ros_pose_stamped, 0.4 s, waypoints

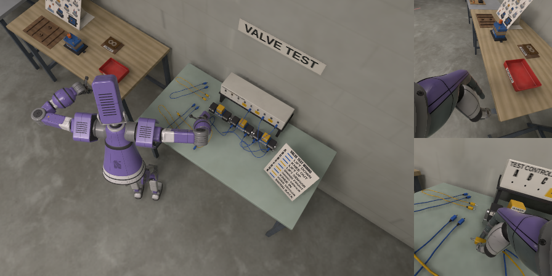R 376 -470 78, 18 29 -94, 85 -53 0, 3, tips 15 34 124, 16 58 125, 7 45 63, -10 43 56. L 420 300 243, 30 -54 -79, -38 -82 42, 13, tips 15 -27 124, 15 -67 125, 7 -43 74, -10 -40 66. Base. Camera -732 -589 2198, 41 2 -91, 11 -99 2
right_pose: {position: {x: 0.3756, y: -0.4698, z: 0.0776}, orientation: {x: -0.862, y: -0.477, z: -0.152, w: 0.085}}
right_gripper: {position: 0.0029}
right_thumb: {thumb_x: 0.0154, thumb_y: 0.0338, thumb_z: 0.1237}
right_index: {index_x: 0.0160, index_y: 0.0583, index_z: 0.1246}
right_middle: {middle_x: 0.0067, middle_y: 0.0450, middle_z: 0.0628}
right_ring: {ring_x: -0.0099, ring_y: 0.0426, ring_z: 0.0559}
left_pose: {position: {x: 0.4198, y: 0.2995, z: 0.2434}, orientation: {x: 0.933, y: -0.150, z: 0.201, w: 0.259}}
left_gripper: {position: 0.0135}
left_thumb: {thumb_x: 0.0152, thumb_y: -0.0267, thumb_z: 0.1241}
left_index: {index_x: 0.0148, index_y: -0.0670, index_z: 0.1253}
left_middle: {middle_x: 0.0065, middle_y: -0.0432, middle_z: 0.0740}
left_ring: {ring_x: -0.0098, ring_y: -0.0401, ring_z: 0.0661}
base: {forward: 0.0000, left: 0.0000, turn_left: 0.000}

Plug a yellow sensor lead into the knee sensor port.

right_pose: {position: {x: 0.3596, y: -0.5211, z: 0.1319}, orientation: {x: -0.917, y: -0.361, z: -0.154, w: 0.073}}
right_gripper: {position: 0.0000}
right_thumb: {thumb_x: 0.0165, thumb_y: 0.0441, thumb_z: 0.1205}
right_index: {index_x: 0.0177, index_y: 0.0474, index_z: 0.1207}
right_middle: {middle_x: 0.0066, middle_y: 0.0445, middle_z: 0.0631}
right_ring: {ring_x: -0.0099, ring_y: 0.0434, ring_z: 0.0560}
left_pose: {position: {x: 0.4197, y: 0.2997, z: 0.2435}, orientation: {x: 0.933, y: -0.150, z: 0.201, w: 0.259}}
left_thumb: {thumb_x: 0.0153, thumb_y: -0.0270, thumb_z: 0.1242}
left_index: {index_x: 0.0151, index_y: -0.0673, index_z: 0.1252}
left_middle: {middle_x: 0.0064, middle_y: -0.0438, middle_z: 0.0738}
left_ring: {ring_x: -0.0098, ring_y: -0.0401, ring_z: 0.0662}
base: {forward: 0.0001, left: -0.0001, turn_left: 0.000}
